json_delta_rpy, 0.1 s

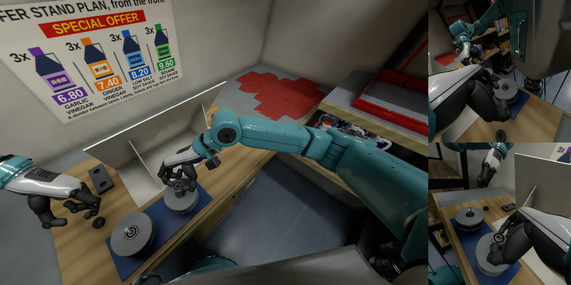R 332 60 118, -43 22 -88, 45 89 0, 16, tips 17 21 106, 18 61 108, 7 44 67. L 268 262 160, -46 -6 -88, -13 99 0, 18, tips 17 -23 107, 17 -70 108, 6 -43 74. Base. Camera 130 -13 526, 65 -11 -75, -16 -99 0

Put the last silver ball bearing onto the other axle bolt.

{"right": {"position": {"x": 0.0, "y": 0.0, "z": -3.0}, "grip": 0.13}}
